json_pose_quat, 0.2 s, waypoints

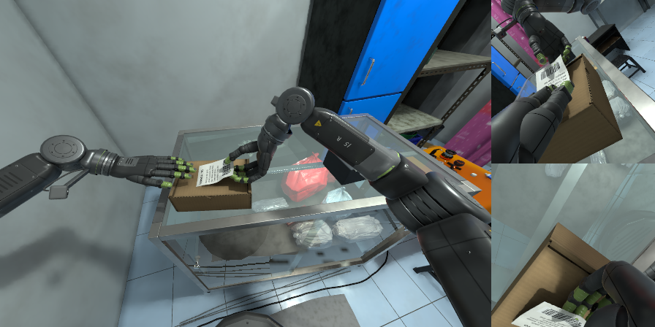R 497 106 118, -17 92 -34, -1 -35 -94, 15, tips 15 32 124, 21 61 125, 4 63 125, -12 62 121, -28 64 109. L 443 301 49, 9 -31 -95, -28 90 -33, 30, tips 55 -104 75, 27 -144 97, 4 -155 101, -18 -145 97, -40 -123 85. Base. Head 8 32. Camera 182 15 429, 72 12 -69, 14 -99 -3
{"right": {"position": [0.497, 0.106, 0.118], "rotation": [0.569, -0.818, -0.043, 0.074], "gripper": 0.015, "thumb": [0.015, 0.032, 0.124], "index": [0.021, 0.061, 0.125], "middle": [0.004, 0.063, 0.125], "ring": [-0.012, 0.062, 0.121], "little": [-0.028, 0.064, 0.109]}, "left": {"position": [0.443, 0.301, 0.049], "rotation": [0.024, -0.146, 0.975, -0.164], "gripper": 0.030, "thumb": [0.055, -0.104, 0.075], "index": [0.027, -0.144, 0.097], "middle": [0.004, -0.155, 0.101], "ring": [-0.018, -0.145, 0.097], "little": [-0.040, -0.123, 0.085]}, "base": [0.000, 0.000, 0.000], "head": [0.139, 0.559]}

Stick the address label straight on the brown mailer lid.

{"right": {"position": [0.496, 0.111, 0.119], "rotation": [0.568, -0.818, -0.046, 0.074], "index": [0.021, 0.062, 0.125], "middle": [0.004, 0.062, 0.125], "ring": [-0.012, 0.061, 0.121], "little": [-0.028, 0.064, 0.110]}, "left": {"position": [0.444, 0.295, 0.051], "thumb": [0.055, -0.104, 0.074], "middle": [0.004, -0.154, 0.102], "ring": [-0.018, -0.145, 0.098], "little": [-0.039, -0.123, 0.085]}}
